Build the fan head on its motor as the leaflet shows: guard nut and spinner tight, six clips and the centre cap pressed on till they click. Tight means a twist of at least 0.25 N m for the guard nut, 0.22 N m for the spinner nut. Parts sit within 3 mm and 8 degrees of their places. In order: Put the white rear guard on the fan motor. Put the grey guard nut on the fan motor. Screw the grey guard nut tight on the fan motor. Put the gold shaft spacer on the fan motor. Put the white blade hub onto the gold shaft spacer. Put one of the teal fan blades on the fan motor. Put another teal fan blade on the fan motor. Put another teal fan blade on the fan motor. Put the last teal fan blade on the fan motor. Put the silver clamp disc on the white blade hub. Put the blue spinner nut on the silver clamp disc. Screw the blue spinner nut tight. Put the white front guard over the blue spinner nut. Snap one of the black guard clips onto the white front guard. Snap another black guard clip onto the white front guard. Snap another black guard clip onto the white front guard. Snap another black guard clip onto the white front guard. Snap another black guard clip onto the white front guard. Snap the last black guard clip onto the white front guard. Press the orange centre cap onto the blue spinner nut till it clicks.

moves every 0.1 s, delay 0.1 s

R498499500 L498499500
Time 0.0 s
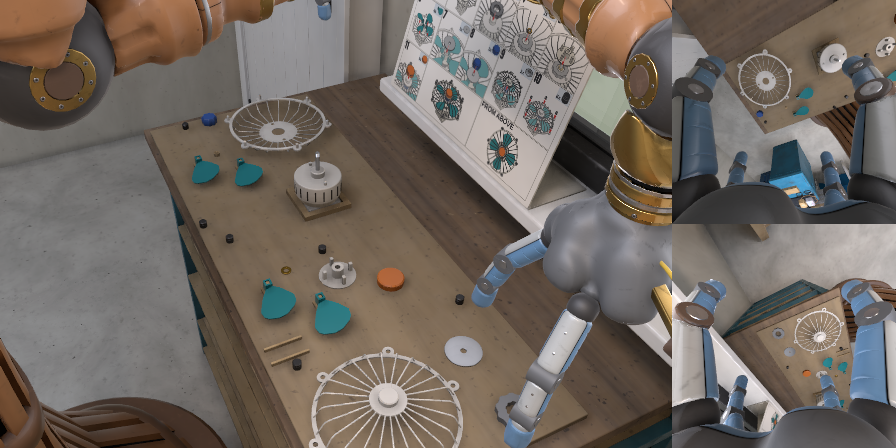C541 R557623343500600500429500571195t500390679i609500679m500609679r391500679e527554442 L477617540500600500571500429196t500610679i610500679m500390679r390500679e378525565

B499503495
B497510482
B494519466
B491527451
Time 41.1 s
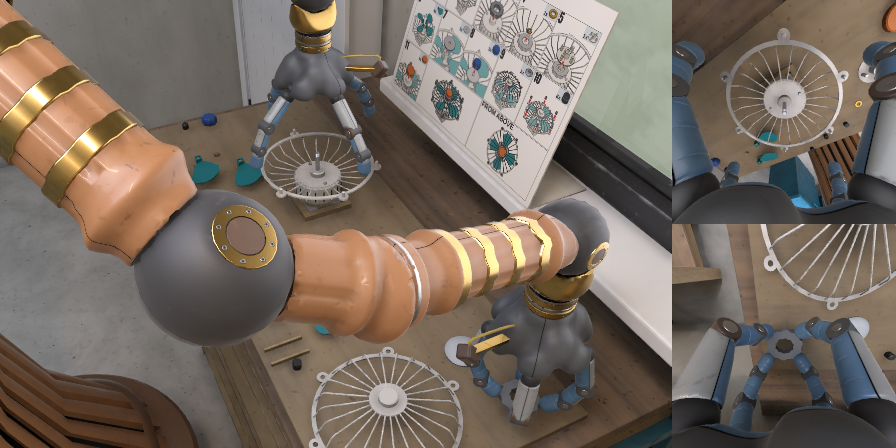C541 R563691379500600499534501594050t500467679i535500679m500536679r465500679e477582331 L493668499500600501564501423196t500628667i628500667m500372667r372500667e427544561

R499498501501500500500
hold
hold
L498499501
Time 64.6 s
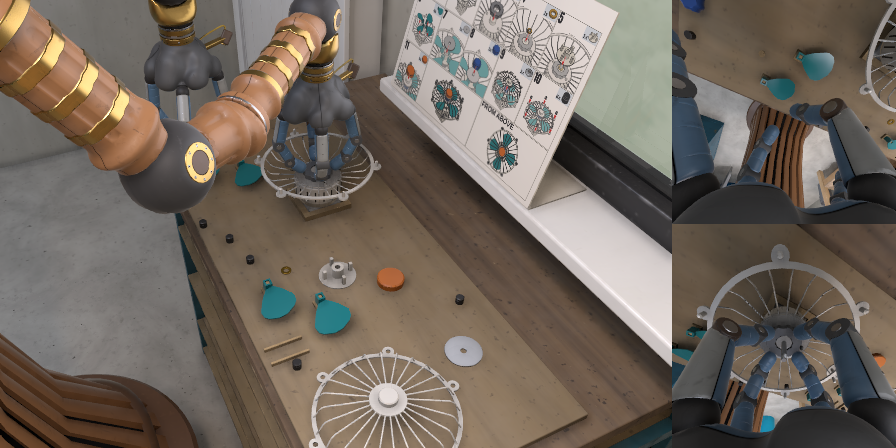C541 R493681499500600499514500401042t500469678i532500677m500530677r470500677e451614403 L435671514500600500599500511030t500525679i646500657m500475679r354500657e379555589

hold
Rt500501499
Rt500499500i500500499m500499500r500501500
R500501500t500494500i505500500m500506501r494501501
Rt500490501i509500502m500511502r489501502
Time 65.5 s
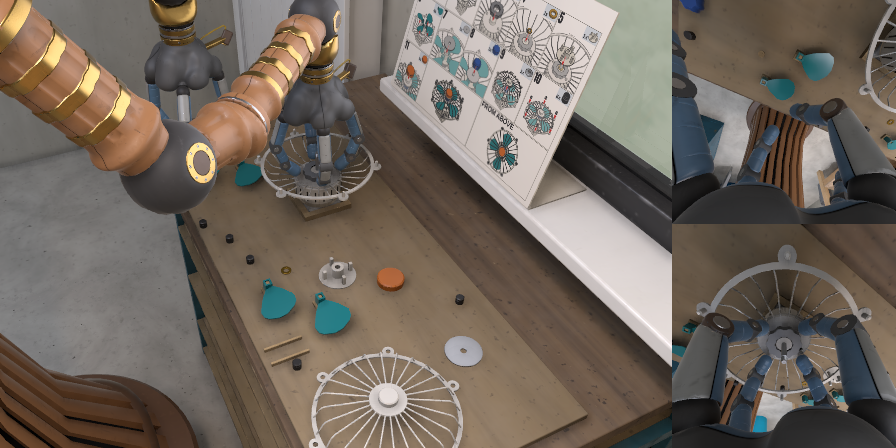C541 R493681499500600500525500403065t500458678i542500679m500542679r458500679e451614403 L435671514500600500599500511030t500525679i646500657m500475679r354500657e379555589

R500498498500453500500
R500499499500449500500e520489497
R500499499500448501500
R500499498500448501500
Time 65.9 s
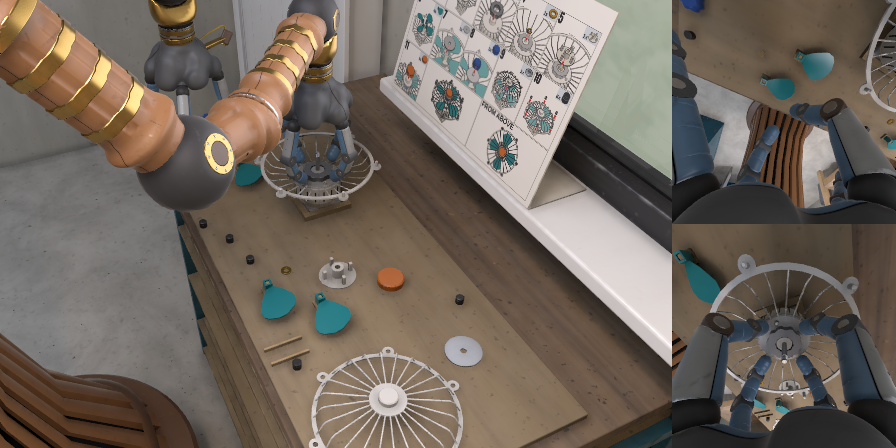C541 R493681499500600500582500443065t500457679i543500679m500542679r457500679e457611401 L435671514500600500599500511030t500525679i646500657m500475679r354500657e379555589

R499499499500448501500e520486497
R499499499500448500500
R500499498500448500500e521484498
R500499498500448501500
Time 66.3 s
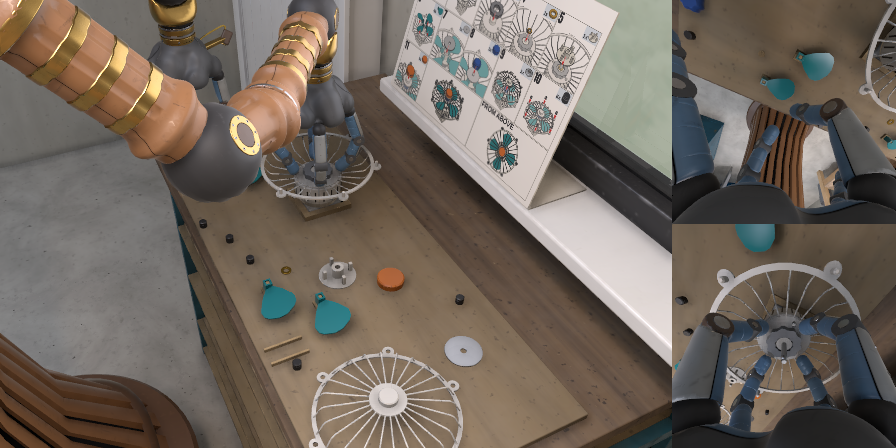C541 R493681499501600499598499521065t500457679i543500679m500542679r457500679e465606398 L435671514500600500599500511030t500525679i646500657m500475679r354500657e379555589

R500498498500447501500
R500498499500447501500e520481500
R500499499500448501500
R500499499500448501500
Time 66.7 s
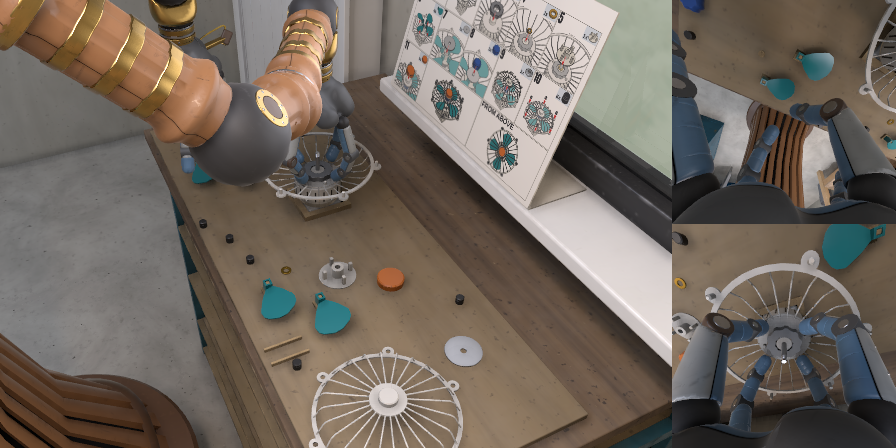C541 R493681499501600500552500585065t500457679i543500679m500542679r457500679e474599397 L435671514500600500599500511030t500525679i646500657m500475679r354500657e379555589

R499499499500448501500e518480503
R500498499500449500500
R500499499500450500500
R500499499500450501500e514481505
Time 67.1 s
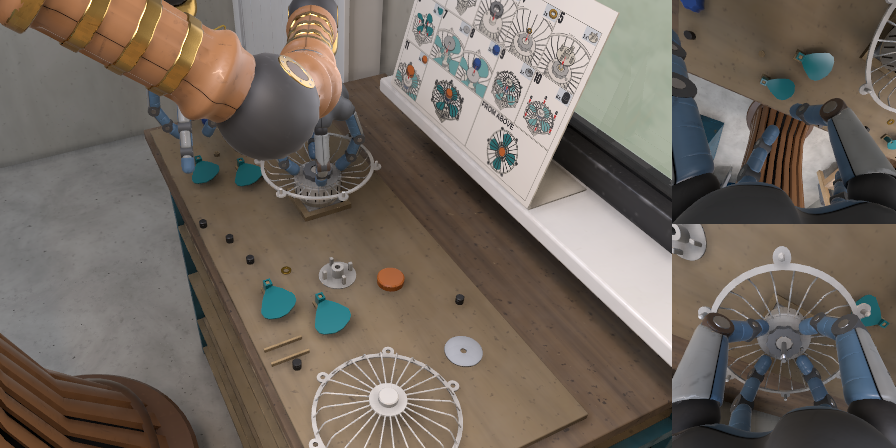C541 R493681499501600499476501597065t500457679i543500679m500542679r457500679e481590397 L435671514500600500599500511030t500525679i646500657m500475679r354500657e379555589

R500499499500450501500
R500499499500450500500
R498499499500450500500e511482506
R499498499500451501500
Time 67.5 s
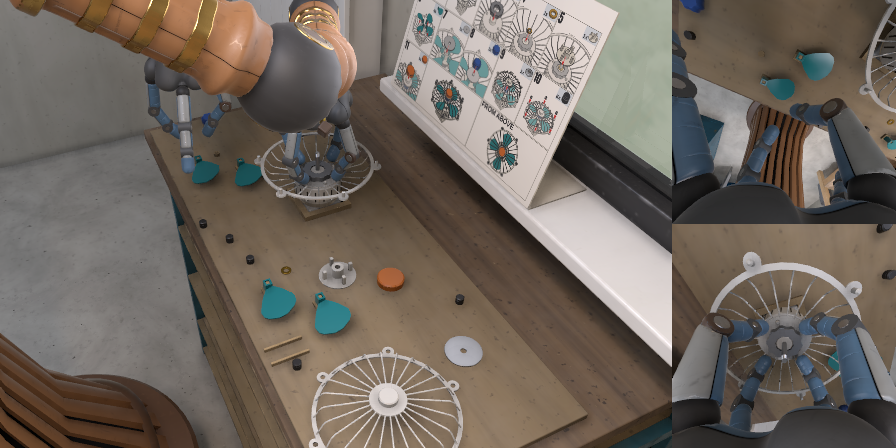C541 R493681499501600499415501552065t500457679i543500679m500542679r457500679e487583399 L435671514500600500599500511030t500525679i646500657m500475679r354500657e379555589

R499498498500451501500
R499499498501456500500e508485506
R500499499501465500500
R501499498500477500500
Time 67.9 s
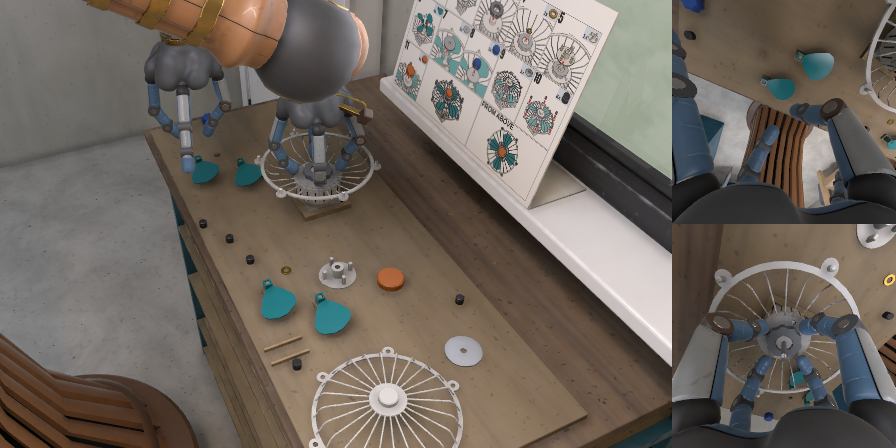C541 R493681499500600500400500492065t500457679i543500679m500542679r457500679e491575401 L435671514500600500599500511030t500525679i646500657m500475679r354500657e379555589

R500499498500490500500
hold
R499499499
hold
hold
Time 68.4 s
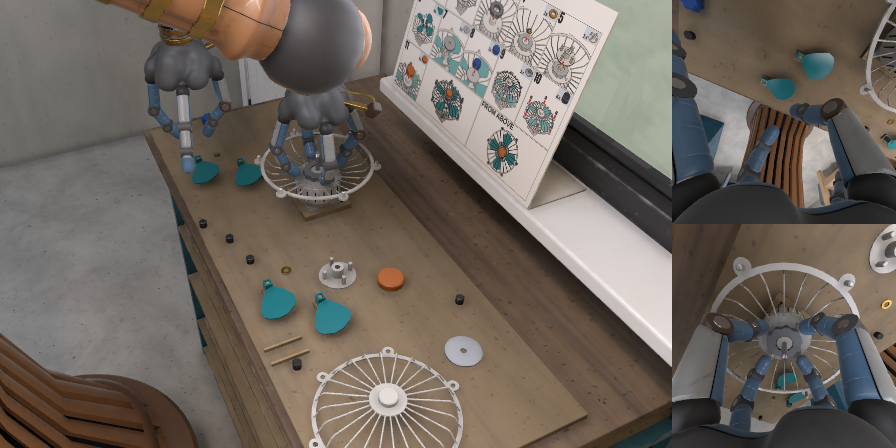C541 R493681499500600500404500471065t500457679i543500679m500542679r457500679e492573401 L435671514500600500599500511030t500525679i646500657m500475679r354500657e379555589

Rt500502500i498500500m500497500r503500500
R500500498t500507500i493500500m500495500r506500500
Rt500505500i490500500m500494500
Rt500505500i495500500m500494500r506500500
Rt500505500i500501500m500495500r505500500
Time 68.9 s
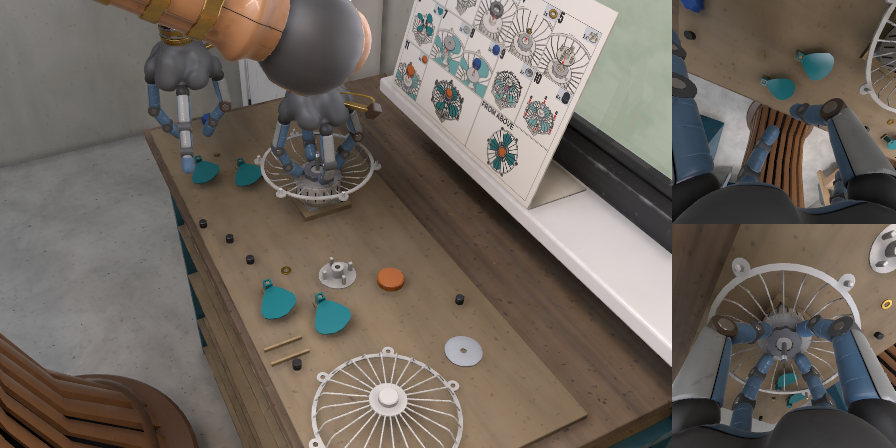C541 R493681499500600500404500471055t500463679i538500679m500538679r462500679e492573401 L435671514500600500599500511030t500525679i646500657m500475679r354500657e379555589

R499500499500502500500t500502499i496500498m500496498r505500498
R499500499500513500500t500503498i492500497m500494497r508500496
R499500499500525500500
R500500499500537500500t500504499i493500498m500494498r507500498e493512499
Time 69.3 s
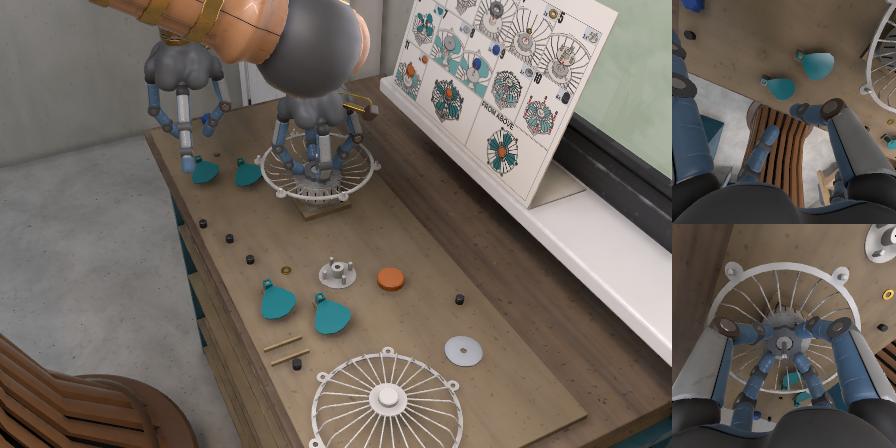C541 R493681499500600500401500485048t500466678i534499678m500534678r467500677e492574401 L435671514500600500599500511030t500525679i646500657m500475679r354500657e379555589

R500500499500546500500i494501498r504500499
R499500499500550500500
R499500498500551500500m499496499e489516498
R499501498500550499500i496501499m499496499r504499499
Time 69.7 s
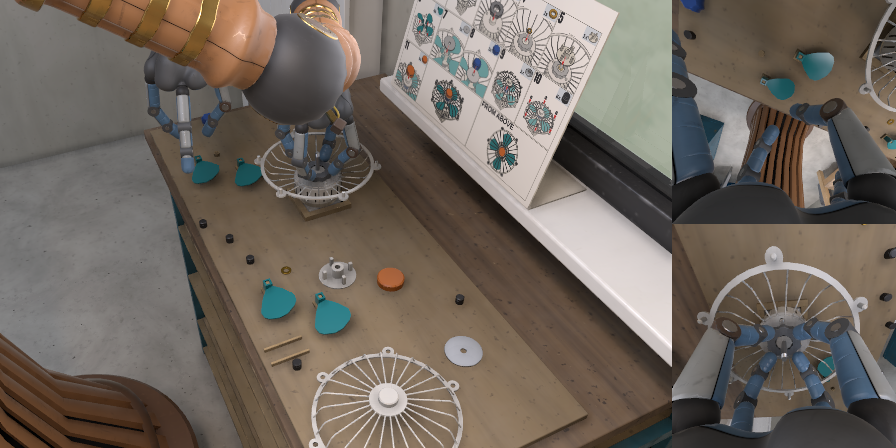C541 R493681499500600500414500551042t500469677i531499677m501531677r470501677e488581399 L435671514500600500599500511030t500525679i646500657m500475679r354500657e379555589

R499502499500550499500t500501500
R499502499500551500500e487518499
R499502498500551500500
R499502498500551500500
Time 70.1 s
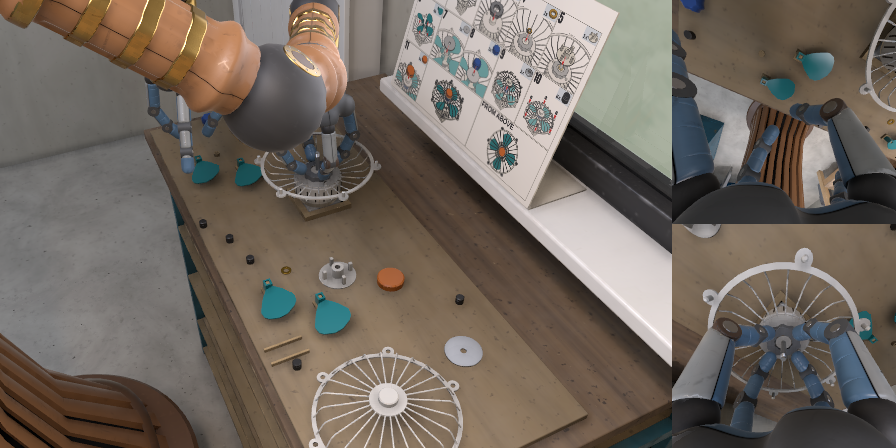C541 R493681499500600500475500597041t500469677i531499677m500529677r470500677e483588398 L435671514500600500599500511030t500525679i646500657m500475679r354500657e379555589

R499502498500551500500e483517501
R499502498500552500500
R498502498500553500500
R498501498500553500500e483516504
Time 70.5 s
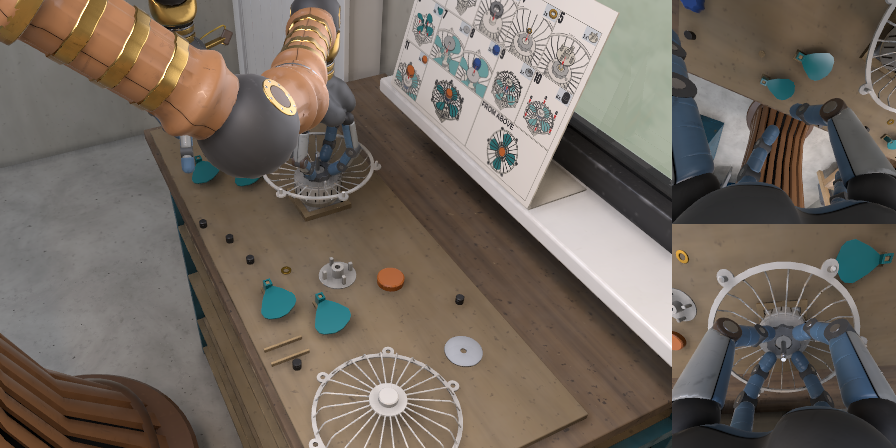C541 R493681499500600500551500586040t500470677i531499677m500530677r470500677e476596397 L435671514500600500599500511030t500525679i646500657m500475679r354500657e379555589

R498501499500553500500
R498501499500553500500
R498501499500552500500e482514506
R498501499500552499500
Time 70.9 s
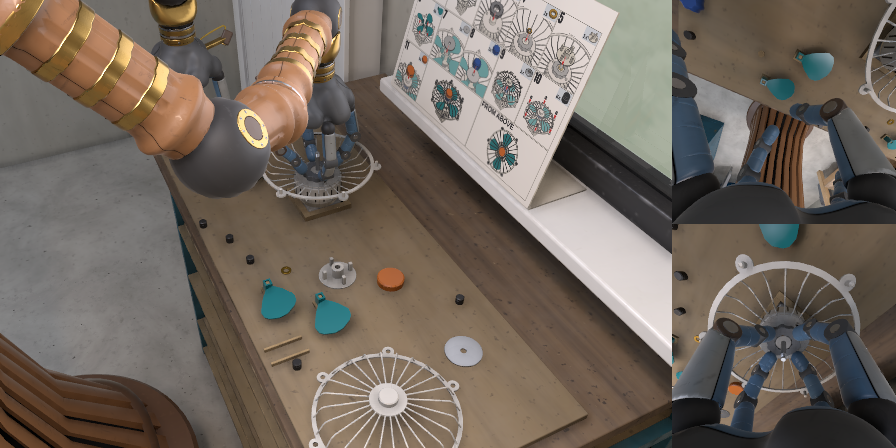C541 R493681499499600500598501522040t500470677i531500677m500530677r469501677e468604398 L435671514500600500599500511030t500525679i646500657m500475679r354500657e379555589

R498502499500553499500e483512507
R498502499500553500500
R498501499500553500500
R498501499500552500500e484508507
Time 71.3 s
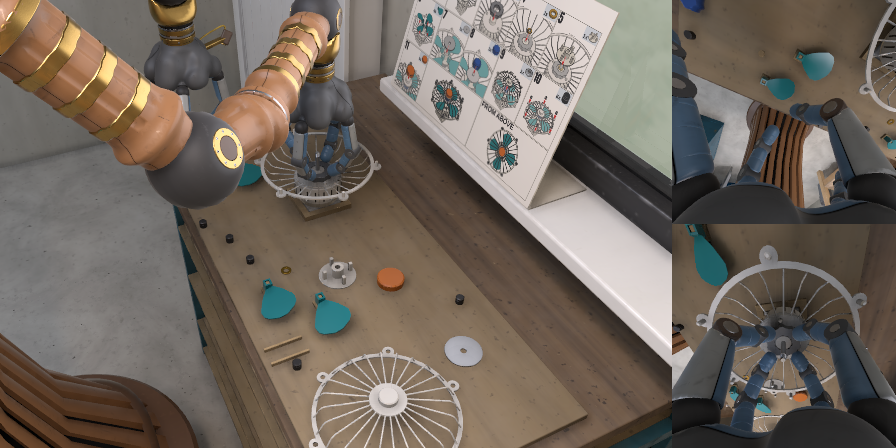C541 R493681499499600500583500445040t500470677i530500677m500530677r469501677e460609400 L435671514500600500599500511030t500525679i646500657m500475679r354500657e379555589

R498501499500552499500
R498501500500545499500
R498501500500534499500e492503505
R499502500500520500500
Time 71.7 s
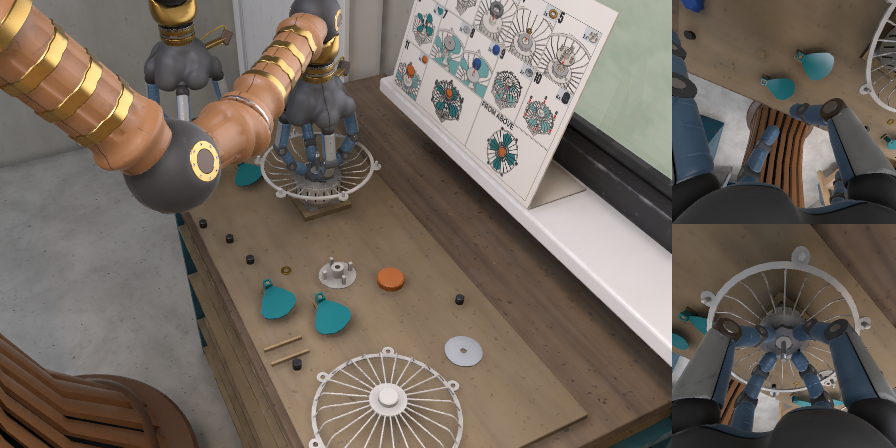C541 R493681499500600500526500404040t500470677i531500677m500530677r470501677e453613403 L435671514500600500599500511030t500525679i646500657m500475679r354500657e379555589

R499502500501508500500
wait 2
R499501500m499498499r503499499
Rt500496501i501501500m499502500r499499500
Rt500491501i507501501m499508501r493499501
